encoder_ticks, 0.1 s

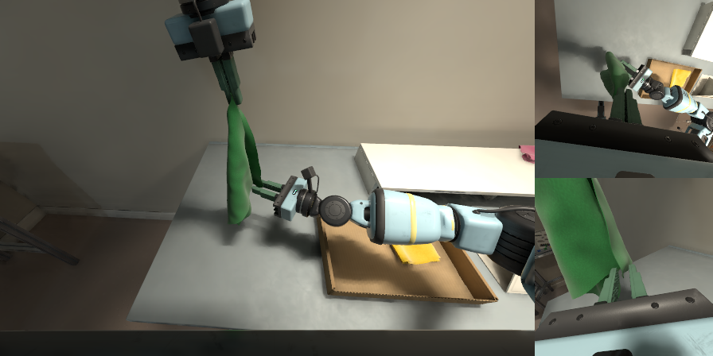R joints 87 38 -96 107 125 13 -57, 513 23 181, 47 88 -10, 88 -47 0, 19. L joints 144 20 -99 78 -57 90 -126, 505 59 435, 5 -18 -98, -9 -98 17, 2. Torso joints 459. Base. Head 0 46. Camera 162 0 577, 70 0 -72, 0 -100 0
3036,2483,960,3270,3465,2196,1403,19,3686,2276,924,2940,1405,3067,611,2,459,0,0,2048,2047,2568

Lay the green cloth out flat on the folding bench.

3036,2483,959,3270,3466,2197,1402,16,3686,2276,924,2940,1405,3067,611,0,459,0,0,2048,2047,2568
